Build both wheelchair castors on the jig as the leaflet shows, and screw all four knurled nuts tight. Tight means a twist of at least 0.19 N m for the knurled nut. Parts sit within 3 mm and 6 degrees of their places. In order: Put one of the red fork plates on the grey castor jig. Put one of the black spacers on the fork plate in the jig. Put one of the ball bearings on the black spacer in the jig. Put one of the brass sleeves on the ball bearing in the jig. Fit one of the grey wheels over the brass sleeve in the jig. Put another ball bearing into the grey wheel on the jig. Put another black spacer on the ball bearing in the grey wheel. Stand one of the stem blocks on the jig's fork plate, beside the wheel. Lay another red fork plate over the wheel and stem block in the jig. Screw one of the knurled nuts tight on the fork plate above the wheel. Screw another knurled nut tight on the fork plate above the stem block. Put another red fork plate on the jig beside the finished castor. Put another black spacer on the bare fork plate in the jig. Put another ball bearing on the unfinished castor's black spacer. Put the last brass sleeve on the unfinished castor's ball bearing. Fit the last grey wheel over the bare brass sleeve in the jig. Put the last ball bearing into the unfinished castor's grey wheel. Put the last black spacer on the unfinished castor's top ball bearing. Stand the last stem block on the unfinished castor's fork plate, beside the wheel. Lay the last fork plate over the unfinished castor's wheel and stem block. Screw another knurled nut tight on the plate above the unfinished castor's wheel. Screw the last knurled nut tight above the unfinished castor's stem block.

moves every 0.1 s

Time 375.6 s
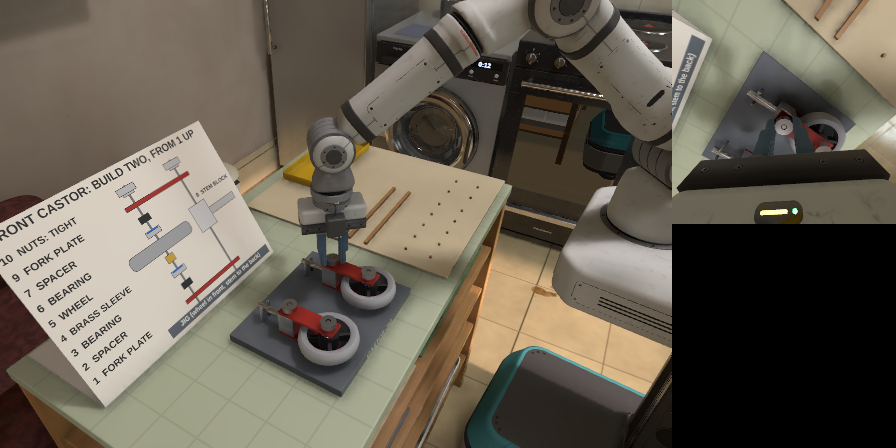C537 R499647420501600500598499518024e576536431

R501499500500516500500
R501499500500518500500
R500499500500519500500
R500500500500500500500
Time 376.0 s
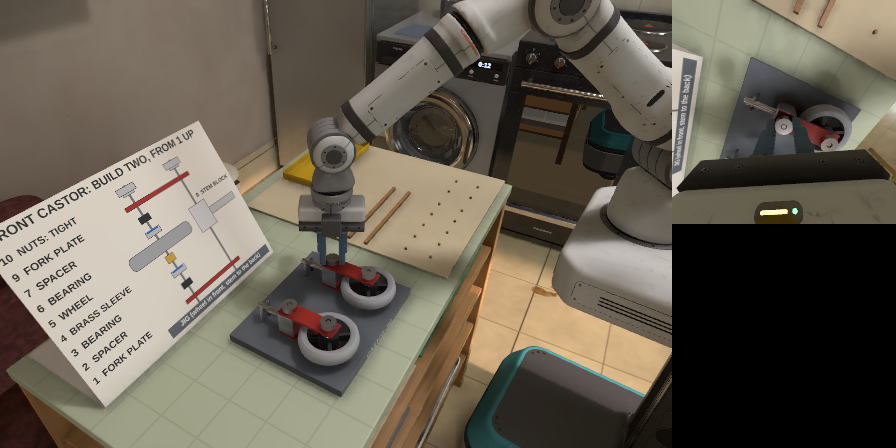C537 R499647419500600499600500495023e576536431

hold
hold
hold
hold
R500500500500500500500
